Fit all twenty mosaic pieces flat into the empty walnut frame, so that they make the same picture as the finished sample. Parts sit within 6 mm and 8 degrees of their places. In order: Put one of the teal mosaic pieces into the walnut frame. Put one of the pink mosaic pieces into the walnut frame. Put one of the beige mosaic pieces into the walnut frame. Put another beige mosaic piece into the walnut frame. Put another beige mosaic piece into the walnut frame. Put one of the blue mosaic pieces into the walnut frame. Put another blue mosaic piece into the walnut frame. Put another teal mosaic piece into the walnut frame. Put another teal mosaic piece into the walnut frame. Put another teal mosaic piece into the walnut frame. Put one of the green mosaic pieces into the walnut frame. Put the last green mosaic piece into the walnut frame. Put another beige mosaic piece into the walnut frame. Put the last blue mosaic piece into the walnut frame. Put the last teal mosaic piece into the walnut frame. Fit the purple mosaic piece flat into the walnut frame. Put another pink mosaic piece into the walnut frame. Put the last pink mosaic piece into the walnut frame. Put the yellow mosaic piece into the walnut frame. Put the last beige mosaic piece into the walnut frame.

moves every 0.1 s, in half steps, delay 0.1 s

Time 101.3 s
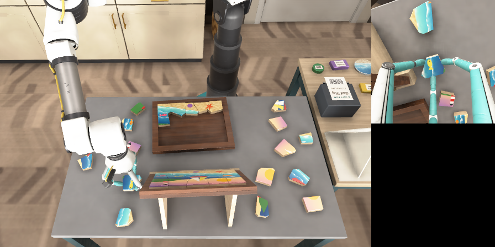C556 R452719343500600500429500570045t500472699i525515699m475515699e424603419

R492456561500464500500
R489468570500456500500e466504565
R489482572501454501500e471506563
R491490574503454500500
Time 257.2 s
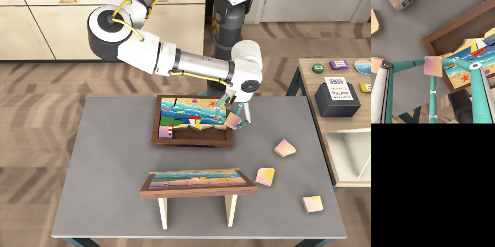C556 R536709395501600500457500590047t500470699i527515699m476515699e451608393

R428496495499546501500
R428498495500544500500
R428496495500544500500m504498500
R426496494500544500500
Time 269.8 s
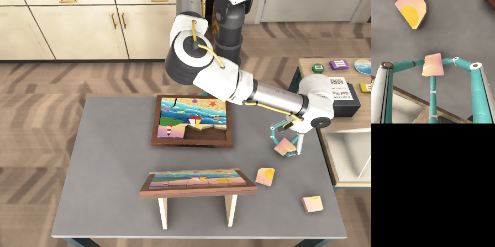C556 R585719376501600500493500600047t500470699i526515699m475514699e500617378

R461456510499468501500
R451464511500460500500
R447474513500456500500
R447482513501456501500
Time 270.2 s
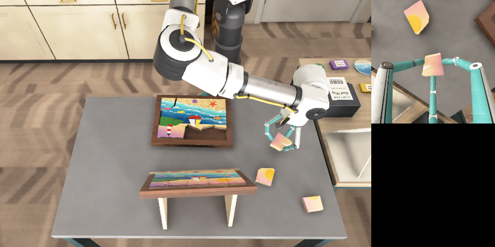C556 R576712377501600500468500595047t500470699i526515699m475514699e492613378

R447488513501456501500
R447492513501456501500e451484508
R447494513500456500500
R447494513500456500500
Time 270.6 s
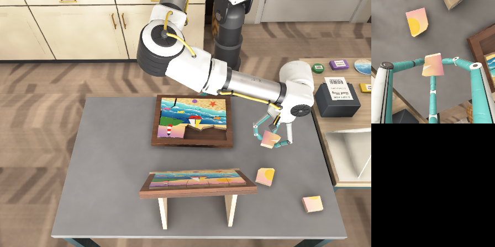C556 R566711379501600501444500583047t500470699i526515699m476514699e483610379

R448492514500458500500
R447494513500458500500
R447494513499456501500
R447494513499456501500i494495498m505496498
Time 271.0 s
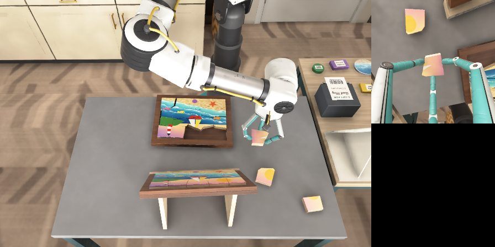C556 R558710380501600501427500568047t500470699i526515699m476514699e474608381

R448494514500456500500
R448494514501456501500
R447494513501456501500
R447494513500456500500
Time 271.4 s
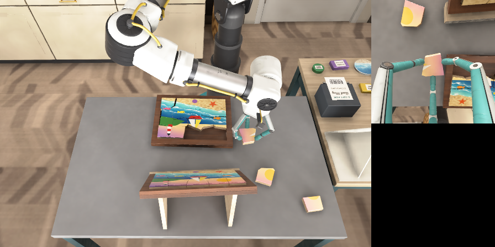C556 R547710382500600501410500543047t500469699i526515699m475514699e465607385

R447496513500458500500
R447496513500458500500
R448496511500456500500
R448496511500456500500
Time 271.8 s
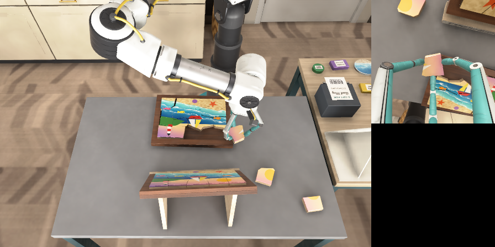C556 R539709383500600501402500521047t500469699i526515699m475514699e455606390

R448496511500456500500
R448496514500456500500
R448498514499456501500
R448498514499458501500
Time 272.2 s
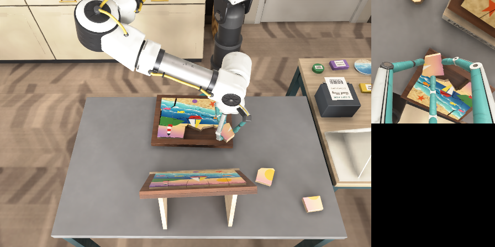C556 R529709385500600501400500494047t500469699i526515699m475514699e447605395

R448498511500458500500
R448498511500456500500
R447498513501456501500
R448498514501456501500
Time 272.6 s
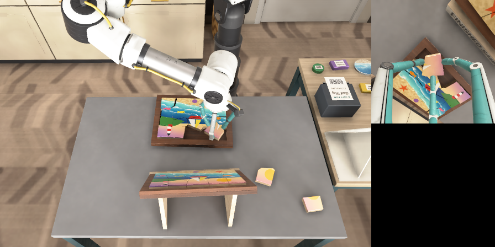C556 R519709387500600501406500465047t500469699i526515699m475514699e439604402

R448498514500456500500
R449500513500456500500
R448502511500458500500
R451504511500460500500
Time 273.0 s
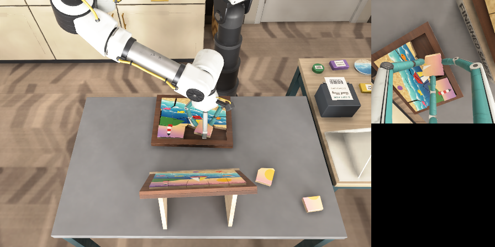C556 R510710388500600501417500444047t500469699i526515699m475514699e431603409

R456506511500464500500i495494498m504497499
R465506511499472501500
R475504509499480501500
R486502506500488500500
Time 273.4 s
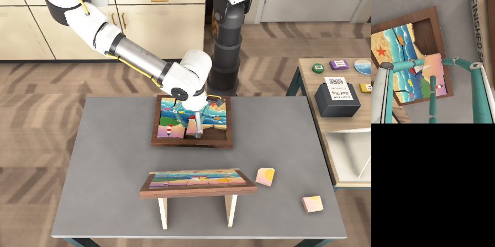C556 R503711389500600500429500430047t500469699i527515699m475514699e427602415

hold
hold
hold
R503502503
R503506503
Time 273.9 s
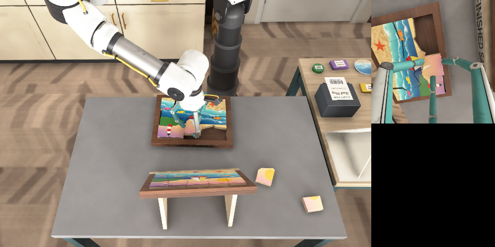C556 R503711389500600501431500428047t500469699i527515699m475514699e426602416

R501510501
R501512501
R500512503
R500512503
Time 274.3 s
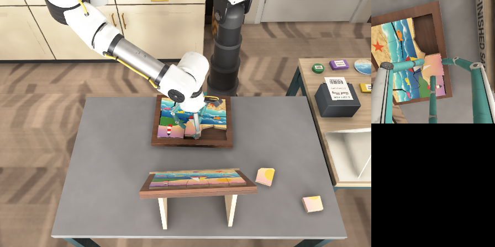C556 R503714389500600501431501428047t500469699i527515699m475514699e427602415

R500510503
R501510501
R501510501
R503512503
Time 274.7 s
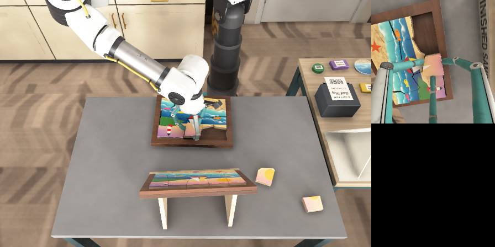C556 R503716389500600501431500428047t500469699i527515699m475514699e428603414

R502510504i494495499
R502506504
R499502504
hold
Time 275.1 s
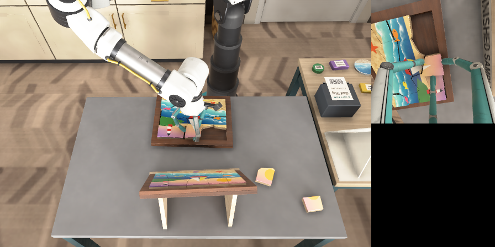C556 R503718389500600501431500428047t500469699i527515699m475514699e428603413

R497498509
R497498509
R497498509
R497498509
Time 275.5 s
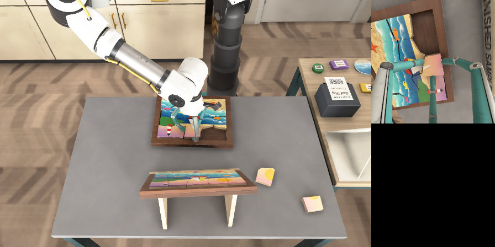C556 R502718390500600501431500428047t500469699i527515699m475514699e428603414

hold
hold
hold
Rt500504500i495497499m502497500
